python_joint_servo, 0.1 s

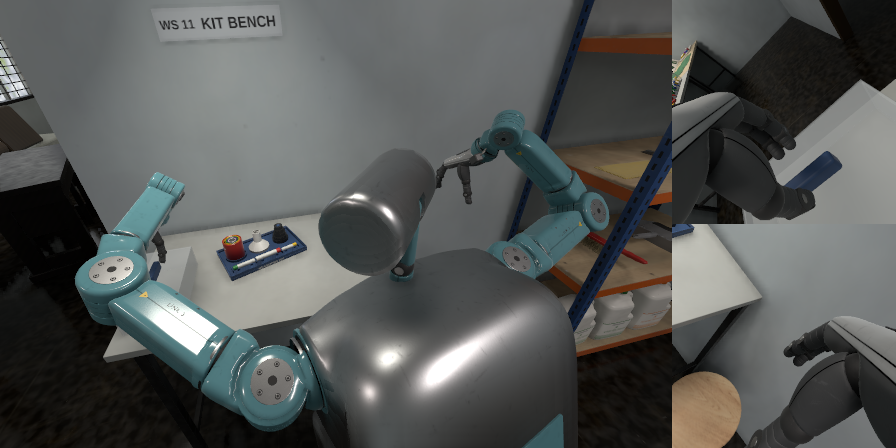R joints 134 89 -61 125 -81 103 -143, 415 -386 223, 0 0 -100, 100 0 0, 96, tips 15 -12 123, 21 106 124, 4 106 125. L joints 131 40 -103 67 67 -102 94, 676 418 131, 0 0 -100, -26 -97 0, 44, tips 15 -17 125, 24 -76 126, 7 -76 126. Torso joints 104. Base. Camera -114 259 616, 75 -38 -53, -48 -88 -4
right.servo_j([2.345, 1.547, -1.073, 2.179, -1.413, 1.801, -2.493])
right.gripper.move(0.096)
right.move_thumb(0.015, -0.012, 0.123)
right.move_index(0.021, 0.106, 0.124)
right.move_middle(0.004, 0.106, 0.125)
left.servo_j([2.295, 0.699, -1.802, 1.162, 1.174, -1.788, 1.641])
left.gripper.move(0.044)
left.move_thumb(0.015, -0.017, 0.125)
left.move_index(0.024, -0.076, 0.126)
left.move_middle(0.007, -0.076, 0.126)
torso.move(0.104)
base.move(0.000, 0.000, 0.000)

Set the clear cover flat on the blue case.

left.servo_j([2.265, 0.712, -1.802, 1.181, 1.163, -1.774, 1.669])
